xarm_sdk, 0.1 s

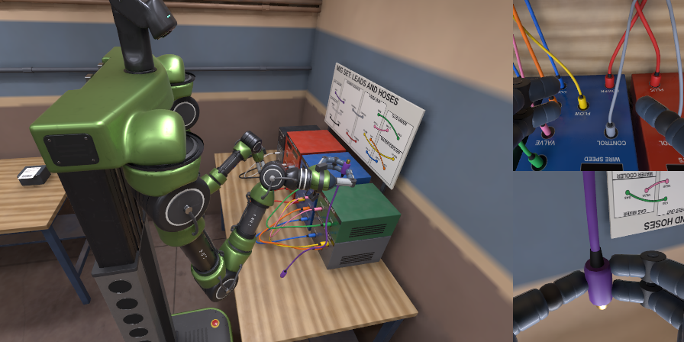R 574 -66 621, 94 34 -3, -34 94 0, 14, tips 0 -16 128, 12 16 130, -12 16 130. L 462 432 282, 34 -6 -94, 17 99 0, 60, tips 0 39 138, 12 -38 139, -12 -38 139. Base. Camera 143 -664 1061, 20 80 -56, 98 -22 4
right.set_servo_cartesian([574.4, -65.6, 621.1, 178.1, 88.4, -162.2])
right.set_gripper_position(98)
right.move_thumb(0.0, -15.5, 127.9)
right.move_index(11.5, 15.9, 129.8)
right.move_middle(-11.5, 16.3, 130.5)
left.set_servo_cartesian([461.6, 431.9, 281.6, -179.9, 20.1, 170.1])
left.set_gripper_position(405)
left.move_thumb(0.0, 39.1, 137.7)
left.move_index(11.5, -38.1, 138.7)
left.move_middle(-11.5, -38.1, 138.6)
base.move(0.0, 0.0, 0.0)

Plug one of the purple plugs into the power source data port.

right.set_servo_cartesian([574.8, -65.4, 621.1, 179.5, 88.4, -160.8])
right.set_gripper_position(2)
right.move_thumb(0.0, -10.0, 124.7)
right.move_index(11.5, 10.0, 127.0)
right.move_middle(-11.5, 11.4, 128.6)
left.set_servo_cartesian([461.8, 432.2, 281.4, -180.0, 20.1, 170.1])
left.set_gripper_position(406)
left.move_thumb(0.0, 39.0, 136.9)
left.move_index(11.5, -37.8, 138.0)
left.move_middle(-11.5, -37.7, 138.0)
base.move(0.0, -0.1, 0.0)
